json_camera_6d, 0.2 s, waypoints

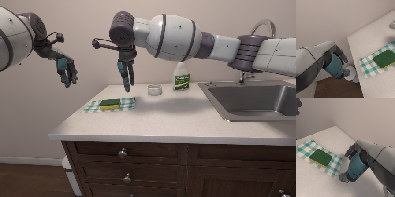R -93 -65 642, 7 92 39, -5 -39 92, 74, tips 21 11 153, 30 105 155, 6 105 154. L -371 -79 650, 7 92 39, 4 39 -92, 27, tips 21 -34 153, 30 -82 155, 6 -81 154. Camera 1210, -7 -92 -38
{"right": {"position": [-0.093, -0.065, 0.642], "rotation": [-0.996, 0.084, -0.022, -0.053, -0.385, 0.921], "gripper": 0.074, "thumb": [0.021, 0.011, 0.153], "index": [0.030, 0.105, 0.155], "middle": [0.006, 0.105, 0.154]}, "left": {"position": [-0.371, -0.079, 0.650], "rotation": [0.997, -0.077, 0.010, 0.039, 0.387, -0.921], "gripper": 0.027, "thumb": [0.021, -0.034, 0.153], "index": [0.030, -0.082, 0.155], "middle": [0.006, -0.081, 0.154]}}

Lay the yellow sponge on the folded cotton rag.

{"done": true}
